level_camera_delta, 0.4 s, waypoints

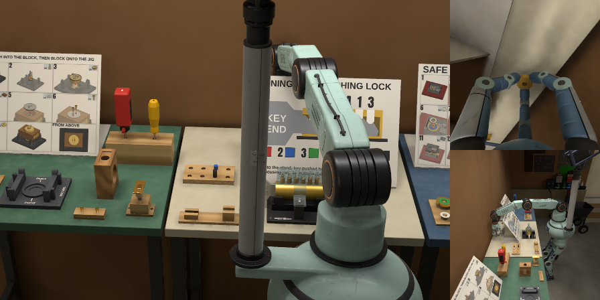R 179 1134 1947, 0 100 0, 12 0 99, 21, tips 0 -18 146, 16 8 146, -17 9 146. Base. Camera 1163, 0 53 85, 100 -1 0

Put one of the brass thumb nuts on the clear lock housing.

R500357500505500500485t500513494i483492491m519489489
